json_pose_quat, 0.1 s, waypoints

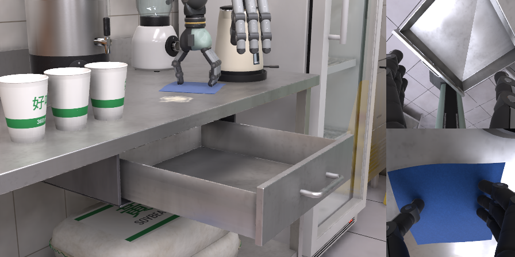R 571 -452 839, -2 1 -100, -91 41 3, 78, tips 0 -49 145, 23 47 146, 0 47 146, -23 47 146. L 558 50 995, 0 0 -100, 0 -100 0, 126, tips 0 76 145, 23 -74 147, 0 -74 147, -23 -74 147. Camera 801 1039 1090, -14 -96 -25, -99 15 0
{"right": {"position": [0.571, -0.452, 0.839], "rotation": [0.007, 0.545, -0.838, -0.010], "gripper": 0.078, "thumb": [0.000, -0.049, 0.145], "index": [0.023, 0.047, 0.146], "middle": [0.000, 0.047, 0.146], "ring": [-0.023, 0.047, 0.146]}, "left": {"position": [0.558, 0.050, 0.995], "rotation": [0.001, -1.000, 0.000, 0.001], "gripper": 0.126, "thumb": [0.000, 0.076, 0.145], "index": [0.023, -0.074, 0.147], "middle": [0.000, -0.074, 0.147], "ring": [-0.023, -0.074, 0.147]}}

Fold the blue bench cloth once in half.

{"right": {"position": [0.571, -0.452, 0.835], "thumb": [0.000, -0.048, 0.145]}, "left": {"rotation": [0.000, -1.000, 0.000, 0.001]}}
